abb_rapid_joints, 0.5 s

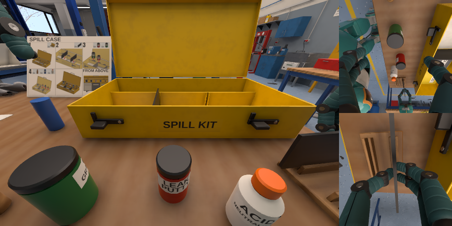R joints 63 85 -57 129 89 -84 53, 340 -295 934, 0 -1 -100, 99 11 0, 0, tips 0 -9 145, 12 7 146, -12 7 146. L joints 92 87 -63 137 -63 77 66, 289 179 1068, -2 -26 -97, 100 -9 0, 104, tips 0 62 145, 12 -60 146, -12 -60 146. Torso joints 484. Base. Head 0 30. Camera 199 0 1065, 87 0 -50, 0 -100 0
T_ROB_R: MoveAbsJ [62.8,85.0,-57.3,128.9,89.0,-83.5,52.8], vmax, fine, tool0;
T_ROB_R: g_MoveTo 0.0;
T_ROB_R: Set_thumb [0.0,-9.0,144.6];
T_ROB_R: Set_index [11.5,6.6,145.9];
T_ROB_R: Set_middle [-11.5,6.6,146.3];
T_ROB_L: MoveAbsJ [91.9,87.3,-62.5,136.6,-62.8,76.8,65.8], vmax, fine, tool0;
T_ROB_L: g_MoveTo 104.4;
T_ROB_L: Set_thumb [0.0,61.5,145.5];
T_ROB_L: Set_index [11.5,-60.0,146.4];
T_ROB_L: Set_middle [-11.5,-60.0,146.4];
Set_torso [484.2];
Set_base [0.0,0.0,0.0];
Set_head [0.0,29.9];

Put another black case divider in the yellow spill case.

T_ROB_R: MoveAbsJ [71.4,87.0,-51.1,127.4,100.7,-92.5,50.3], vmax, fine, tool0;
T_ROB_R: Set_thumb [0.0,17.8,127.5];
T_ROB_R: Set_index [11.5,-14.6,134.2];
T_ROB_R: Set_middle [-11.5,-15.7,134.0];
T_ROB_L: MoveAbsJ [91.8,87.2,-62.6,136.5,-62.9,76.8,65.7], vmax, fine, tool0;
T_ROB_L: g_MoveTo 104.9;
T_ROB_L: Set_thumb [0.0,61.7,145.4];
T_ROB_L: Set_index [11.5,-60.4,146.4];
T_ROB_L: Set_middle [-11.5,-60.4,146.4];
Set_base [0.1,0.1,0.0];
